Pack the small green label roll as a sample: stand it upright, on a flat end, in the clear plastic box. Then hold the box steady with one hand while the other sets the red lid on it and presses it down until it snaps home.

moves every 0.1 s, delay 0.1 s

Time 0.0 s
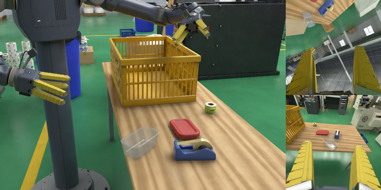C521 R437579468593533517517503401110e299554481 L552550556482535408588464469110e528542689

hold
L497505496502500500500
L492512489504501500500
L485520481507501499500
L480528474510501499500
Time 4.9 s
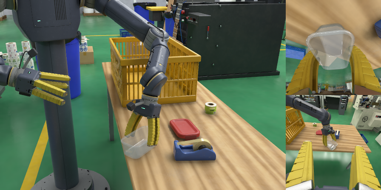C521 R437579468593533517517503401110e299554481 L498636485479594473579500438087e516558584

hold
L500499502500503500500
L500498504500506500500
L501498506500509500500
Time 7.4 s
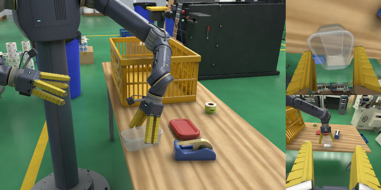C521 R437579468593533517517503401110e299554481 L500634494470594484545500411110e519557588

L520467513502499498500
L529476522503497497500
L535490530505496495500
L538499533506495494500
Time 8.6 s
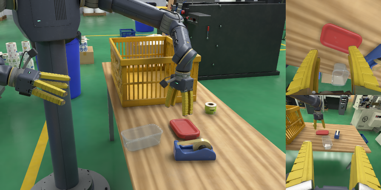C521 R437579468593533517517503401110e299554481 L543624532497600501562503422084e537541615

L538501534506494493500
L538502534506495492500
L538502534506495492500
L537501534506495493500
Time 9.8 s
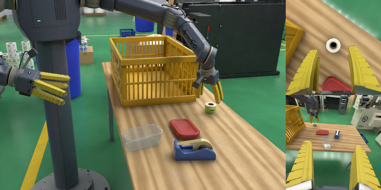C521 R437579468593533517517503401110e299554481 L581625567519595523577500436084e540538628

hold
L502508502
L503516504
L504521506
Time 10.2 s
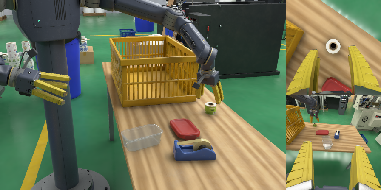C521 R437579468593533517517503401110e299554481 L582629567519595523577500436084e540540627

L505522506
L504519505
L503515504
L503511503
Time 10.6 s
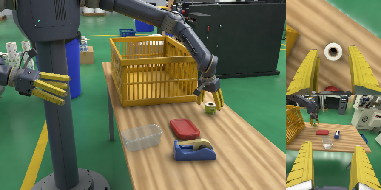C521 R437579468593533517516503401110e299554481 L584637570519595523577500436084e538544626

L502510503
L501506502
hold
L500500499
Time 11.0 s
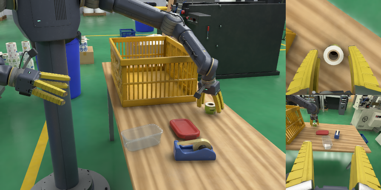C521 R437579468593533517517503401110e299554481 L584640571519595523577500436084e538545626

L500500499500500500461e501496498
L500500500
hold
hold
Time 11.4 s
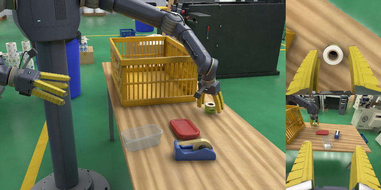C521 R437579468593533517517503401110e299554481 L584640570519595523577500436084e538544625

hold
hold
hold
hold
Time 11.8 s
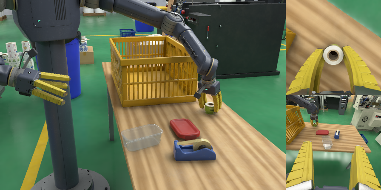C521 R437579468593533517517503401110e299554481 L584640570519595523577500436049e538544625

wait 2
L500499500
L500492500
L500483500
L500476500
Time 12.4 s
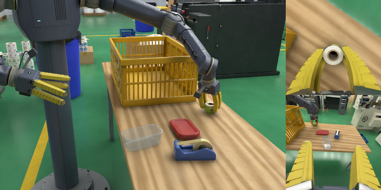C521 R437579468593533517517503401110e299554481 L584637570519595523577500436049e539542627

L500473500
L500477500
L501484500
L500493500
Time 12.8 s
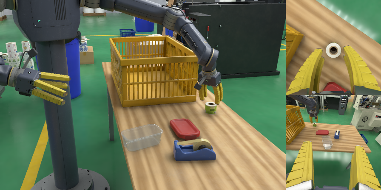C521 R437579468593533517517503401110e299554481 L584627571519595523577500436064e541537630

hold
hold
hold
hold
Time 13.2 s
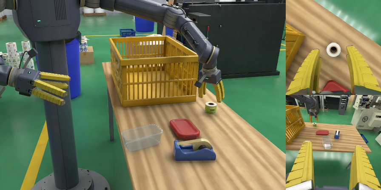C521 R437579468593533517517503401110e299554481 L584626571519595523577500436079e541537630

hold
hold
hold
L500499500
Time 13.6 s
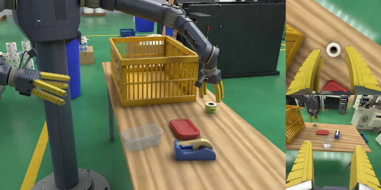C521 R437579468593533517517503401110e299554481 L584626570519595523577500436055e541537630

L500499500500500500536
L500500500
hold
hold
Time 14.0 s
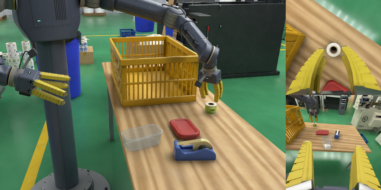C521 R437579468593533517517503401110e299554481 L584626570519595523577500436059e541537630

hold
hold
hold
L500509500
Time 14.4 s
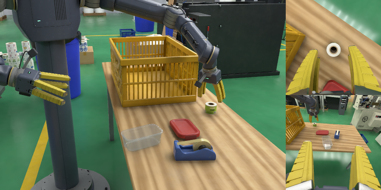C521 R437579468593533517517503401110e299554481 L584626570519595523577500436085e541537630

L499520500
L499525500
L501523501
L502519502
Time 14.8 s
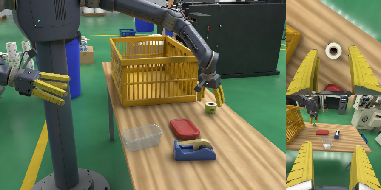C521 R437579468593533517516503401110e299554481 L584634571519595523577501436085e539542627

L502516502
L502509502
hold
hold
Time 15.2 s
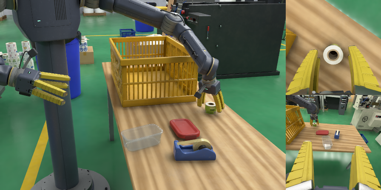C521 R437579468593533517517503401110e299554481 L585640571519595523577500436085e538545626

L500500500500500500461
hold
hold
hold
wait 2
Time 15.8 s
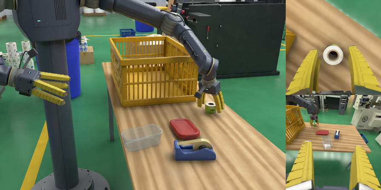C521 R437579468593533517517503401110e299554481 L585640571519595523577500436074e538545626

hold
hold
hold
hold
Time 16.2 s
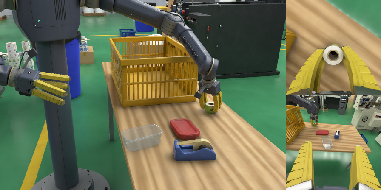C521 R437579468593533517517503401110e299554481 L585640571519595523577500436049e538545626

L500499500500500500496
L500493500
L500485500
L500477500
L500473500500500500500
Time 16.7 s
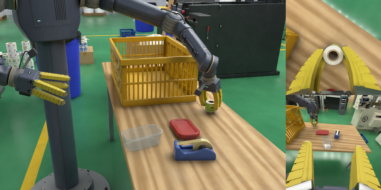C521 R437579468593533517517503401110e299554481 L585634571519595523577500436049e539542628

L500476500
L500483500
L500490500
hold
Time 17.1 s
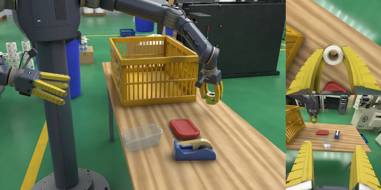C521 R437579468593533517517503401110e299554481 L585626571519595523577500436049e541538631

hold
hold
L494500494500504500500
L487499488500508500500
